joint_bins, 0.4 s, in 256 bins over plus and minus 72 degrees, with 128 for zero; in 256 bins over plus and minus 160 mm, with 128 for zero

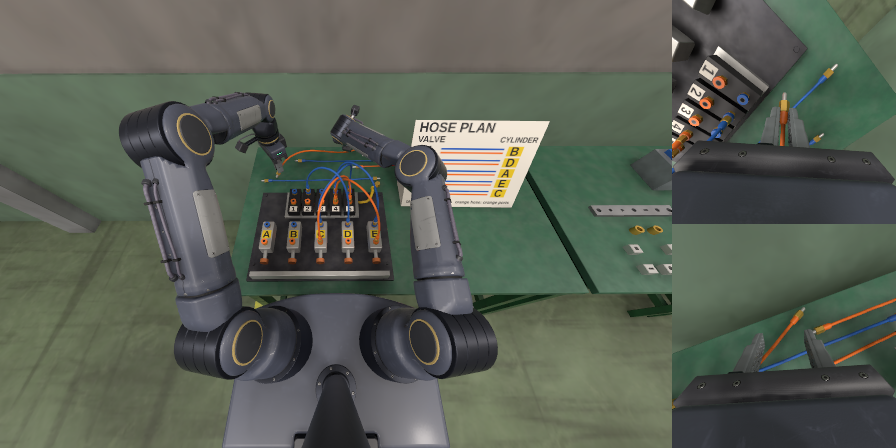R joints -6 80 30 41 -90 53 -113, 785 -67 82, 62 -18 -76, -28 -96 0, 52. L joints -6 50 -6 66 -16 65 -45, 606 201 131, 1 -2 -100, 80 60 0, 10. Torso joints 569. Base. Head 0 60. Camera 42 0 715, 50 0 -87, 0 -100 0

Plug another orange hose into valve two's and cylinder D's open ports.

127 125 122 140 119 124 145 121 127 130 122 133 121 131 130 0 128 128 128 128 128 128
